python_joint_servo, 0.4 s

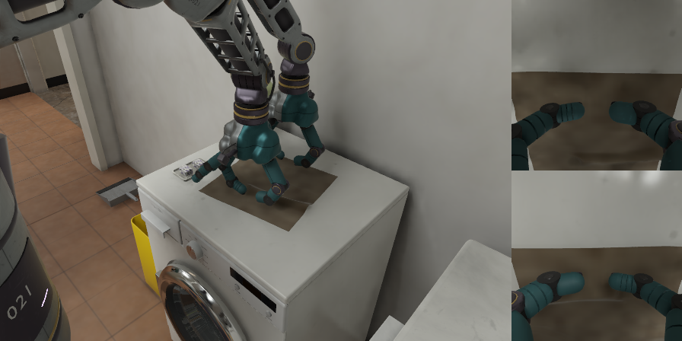R joints -39 85 13 67 -38 50 -73, 531 428 873, -1 -1 -100, -82 57 0, 35, tips 0 -33 208, 37 164 207, 0 30 210, -37 164 207. L joints 28 51 -11 84 -15 35 122, 646 595 879, 0 0 -100, 82 -57 0, 35, tips 0 33 208, 37 -164 206, 0 -30 210, -37 -164 206. Torso joints 237. Camera 541 -377 1506, 0 83 -56, 100 0 0
right.servo_j([-0.685, 1.481, 0.229, 1.174, -0.663, 0.873, -1.271])
right.gripper.move(0.035)
right.move_thumb(0.000, -0.033, 0.208)
right.move_index(0.037, 0.164, 0.207)
right.move_middle(0.000, 0.030, 0.210)
right.move_ring(-0.037, 0.164, 0.207)
left.servo_j([0.482, 0.884, -0.187, 1.464, -0.254, 0.617, 2.136])
left.gripper.move(0.035)
left.move_thumb(0.000, 0.033, 0.208)
left.move_index(0.037, -0.164, 0.206)
left.move_middle(0.000, -0.030, 0.210)
left.move_ring(-0.037, -0.164, 0.206)
torso.move(0.237)

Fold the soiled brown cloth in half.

right.servo_j([-0.679, 1.517, 0.220, 1.161, -0.673, 0.835, -1.269])
left.servo_j([0.484, 0.924, -0.198, 1.459, -0.252, 0.567, 2.137])
left.move_middle(0.000, -0.031, 0.211)
